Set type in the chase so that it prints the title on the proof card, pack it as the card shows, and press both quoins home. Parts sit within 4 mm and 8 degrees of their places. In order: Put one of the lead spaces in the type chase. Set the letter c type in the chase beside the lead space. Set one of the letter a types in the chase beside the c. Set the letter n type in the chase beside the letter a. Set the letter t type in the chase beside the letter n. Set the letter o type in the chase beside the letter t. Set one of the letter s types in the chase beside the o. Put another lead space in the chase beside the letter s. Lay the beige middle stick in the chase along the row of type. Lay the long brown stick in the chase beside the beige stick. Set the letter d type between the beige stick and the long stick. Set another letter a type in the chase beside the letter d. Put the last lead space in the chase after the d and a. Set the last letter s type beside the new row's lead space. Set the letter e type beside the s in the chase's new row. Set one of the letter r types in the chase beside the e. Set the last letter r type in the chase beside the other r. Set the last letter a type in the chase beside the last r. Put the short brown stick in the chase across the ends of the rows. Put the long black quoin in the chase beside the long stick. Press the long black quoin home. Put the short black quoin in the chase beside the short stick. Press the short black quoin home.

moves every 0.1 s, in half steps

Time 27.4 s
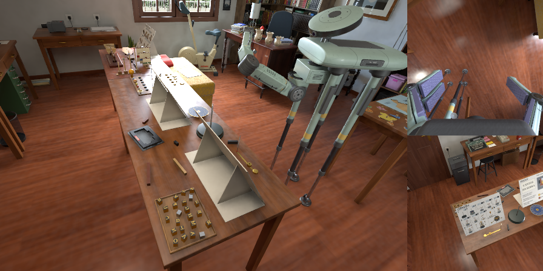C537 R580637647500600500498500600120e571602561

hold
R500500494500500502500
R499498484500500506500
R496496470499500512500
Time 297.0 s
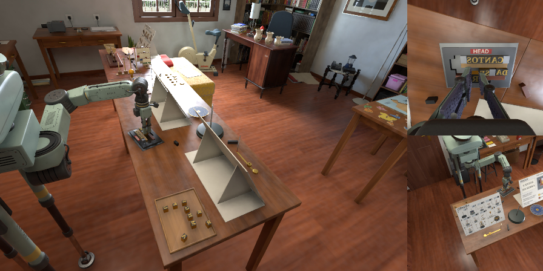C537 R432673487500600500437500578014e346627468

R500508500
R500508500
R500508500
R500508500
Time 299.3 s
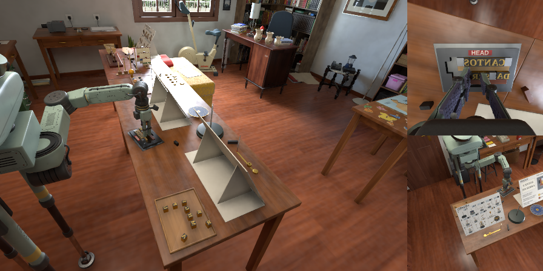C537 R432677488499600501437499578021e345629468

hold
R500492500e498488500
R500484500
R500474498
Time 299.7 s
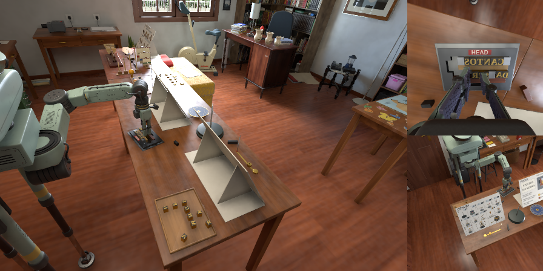C537 R432675488499600501437499578020e345627468

R500468498
R500454500
R502446498500498500503e508470498
R513452481500494500500
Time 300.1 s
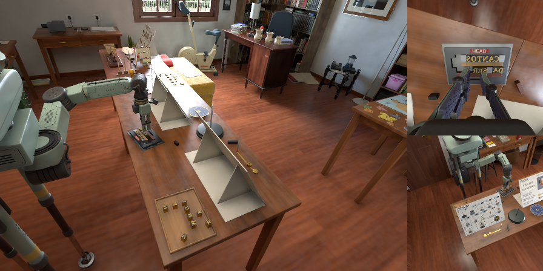C537 R432666488500600501437499577022e346623467

R526466464500488500497
R540486441500480500500e528478502
R549496425500474500500
R557500412500472500500e544476505
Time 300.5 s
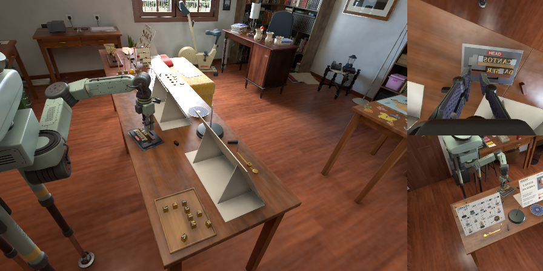C537 R439662476499600501427499568019e351618468

R559498410498470500500
R559498410498470500500e556470505
R559500410498470498500
R561500410500470498500e564470498
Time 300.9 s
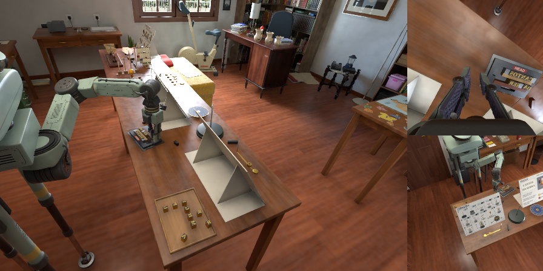C537 R452662457499600500414499551019e363612469

R559500410500470500500
R559498410500470500500e578488499
R561498410498468498500e586504503
R561502412498468498500
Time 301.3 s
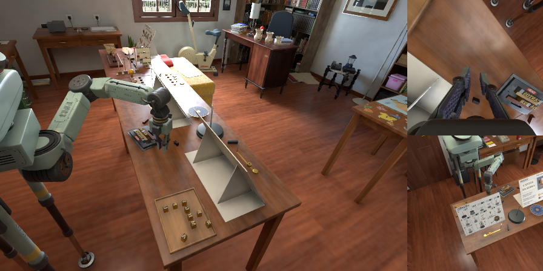C537 R464661438499600501405499530019e380609468

R559502412500470498500e590502490
R559502410500470498500e593508486
R560500408498470498500
R560500408498470500500
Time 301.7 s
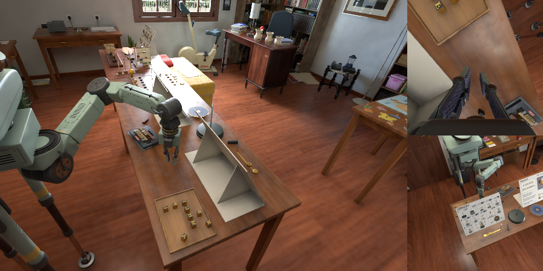C537 R477662419500600500400500508019e400609465

R560498408500470500500e596504464
R559500410500470498500
R559500412500470498500
R559500410500470498500
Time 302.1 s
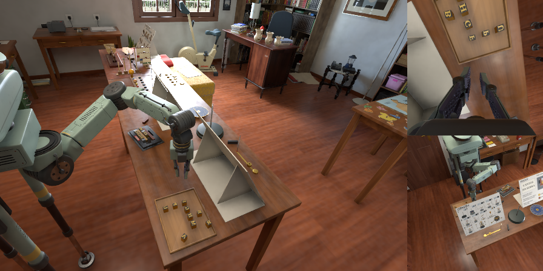C537 R489662400499600500401500486019e420609456

R559500410500470498500e585504443
R559498412500470498500e583516441
R560500408500470498500
R559502410500470500500
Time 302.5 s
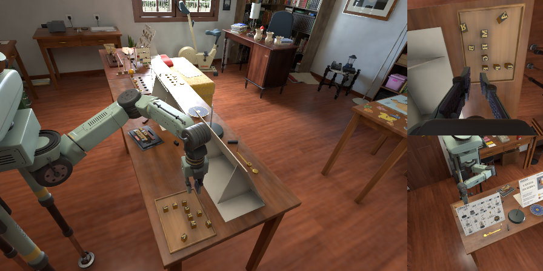C537 R502662381499600500406500465019e437610442

R555500416500472498500e560494426
R551500425500474498500
R546504431498476498500
R533518450498484498500e529506454
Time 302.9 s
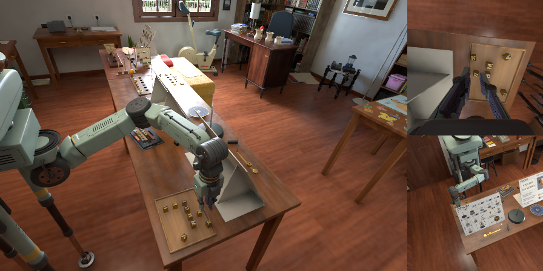C537 R513662364499600500415499447019e449610427

R522530471500490498500
R511538485
R504544496
R502540502
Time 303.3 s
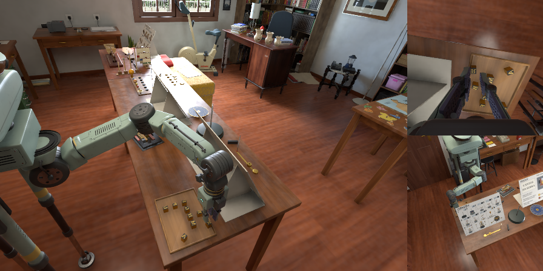C537 R516670360499600500418500443019e452614423

R502534502
R500524500
R500516500
Re498496502
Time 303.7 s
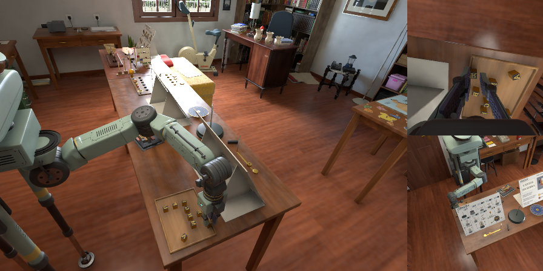C537 R516675360500600500418500443019e453617424

hold
hold
hold
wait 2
R500502502500498500500
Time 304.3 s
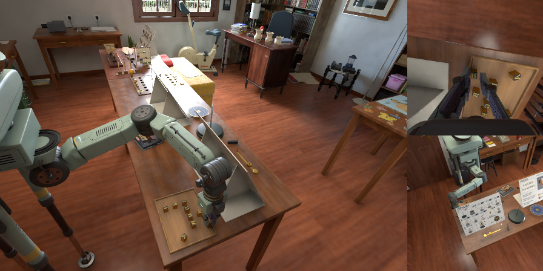C537 R516675360500600500418500443019e453616424

R500504506
R500508506
R500510504
R500512502
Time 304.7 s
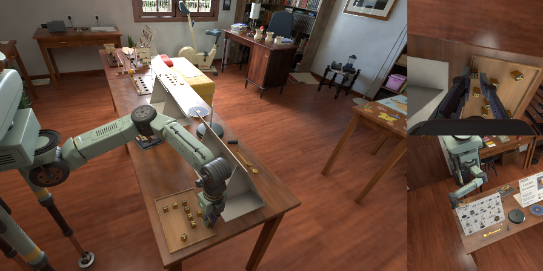C537 R516677361500600500418500443019e453617425

R500510500
R500510500
R500508498
R500508500
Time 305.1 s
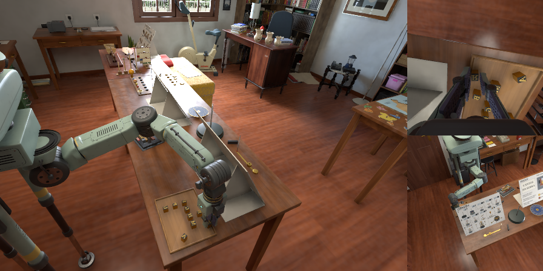C537 R516679361500600500418500443019e453618425

hold
hold
R500502500
hold
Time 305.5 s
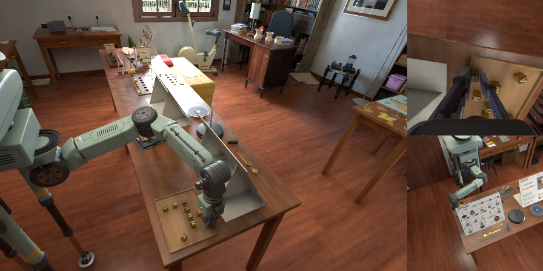C537 R516680361500600500418500443019e453618425

hold
hold
R500498500500500500491
hold
hold
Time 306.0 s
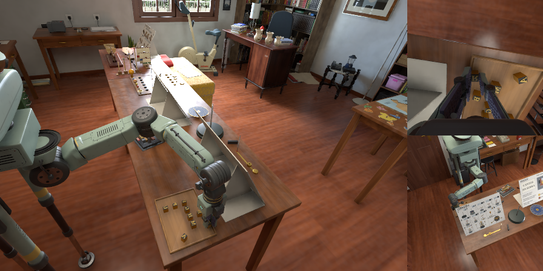C537 R516680361500600500418500443015e453618425

hold
hold
R500500500500500500495
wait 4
R500492500
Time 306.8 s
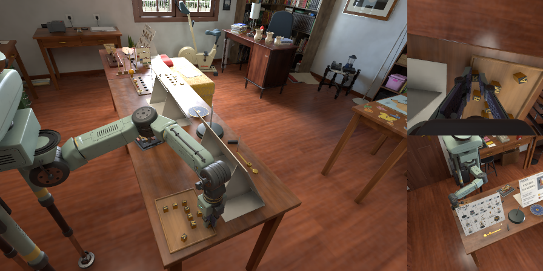C537 R516680361500600500418500443014e453618425

R500484500
R500472500
R500462500
R500448500e494470494
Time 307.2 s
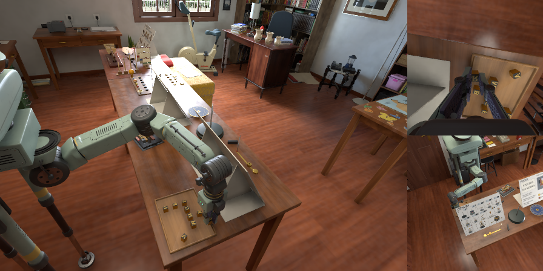C537 R516673361500600500418500443014e453616425

R498440502
R491442515500494500500
R482452529500488500500
R463470554500480500500e459476549
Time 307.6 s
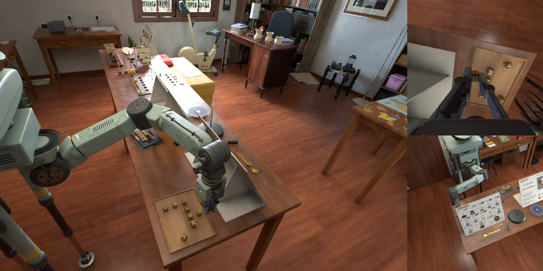C537 R514663364500600500421500439014e449610427

R449488575500472502500
R442500592500466502500e439510584
R440500594500464502500
R440502594500464502500
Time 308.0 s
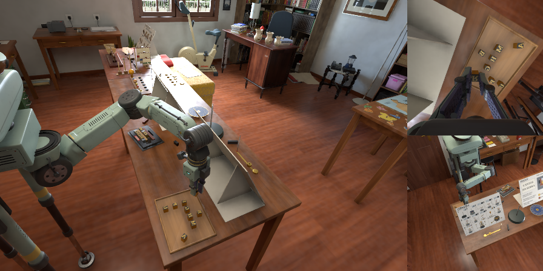C537 R501661384501600500439500421014e437610443

R440500592500464502500
R440502592500466502500e416496563
R438502592500464502500
R438500592500464502500e409494552
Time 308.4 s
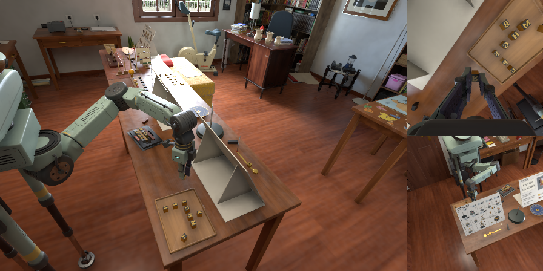C537 R488661403500600500462500408014e419609457

R438500594500464502500
R440500594500464500500e404498538
R440500592500464500500
R440500592500466502500e405500524
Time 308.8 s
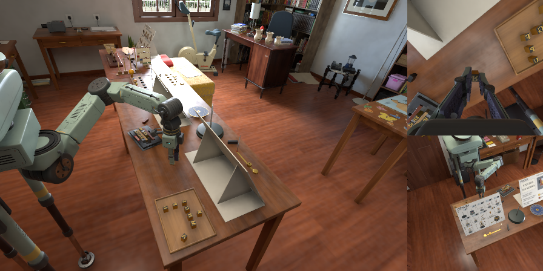C537 R475661423501600500487500401014e398609466

R440500594500466502500
R440500592500466502500e409502514
R438502594500464502500
R440502592500464502500e414502503
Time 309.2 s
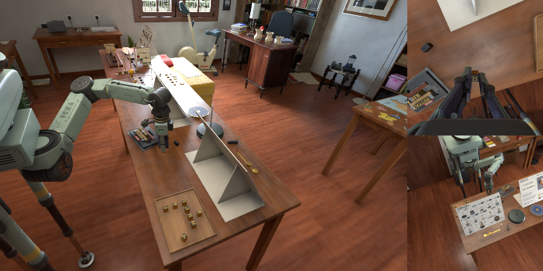C537 R462662442500600499512499401014e379610469

R440500594502464500500
R438498592502464500500
R439500590500466502500e427504492
R441502590500466502500
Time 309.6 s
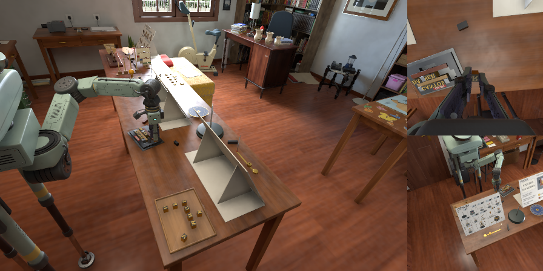C537 R449662462500600499538499407014e362612468

R441500590502466502500e441500488
R445498584502468500500
R451498575500472500500
R458506565500476500500e467502490
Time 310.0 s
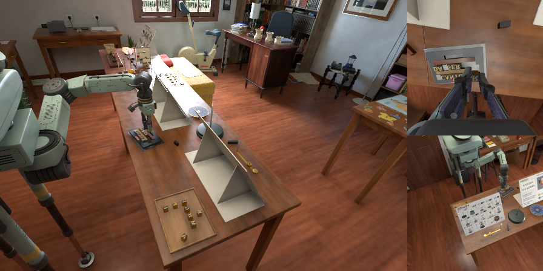C537 R438662479500600499557499418014e351613466

R467514550502480502500
R480526531502488502500
R491536515500494500500
R498538504
